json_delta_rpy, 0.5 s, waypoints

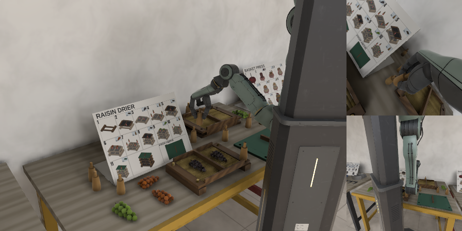R 365 332 149, 1 0 -100, 45 90 1, 20, tips 20 34 149, 32 71 150, 8 74 150, -13 52 67. Base. Camera -1058 465 782, 91 0 -41, 0 -100 1

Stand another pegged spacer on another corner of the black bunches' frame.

{"arm": {"position": {"x": -154.3, "y": 11.0, "z": 8.4}, "rotation": {"roll": 0.1, "pitch": 0.7, "yaw": 33.7}, "grip": 0.04, "thumb": {"thumb_x": 2.3, "thumb_y": 13.0, "thumb_z": -3.0}, "index": {"index_x": -2.0, "index_y": -8.9, "index_z": -3.0}, "middle": {"middle_x": -0.1, "middle_y": -4.0, "middle_z": -1.3}, "ring": {"ring_x": 0.0, "ring_y": 0.0, "ring_z": -0.1}}, "base": {"forward": 0.2, "left": 0.0, "turn_left": 0.0}}
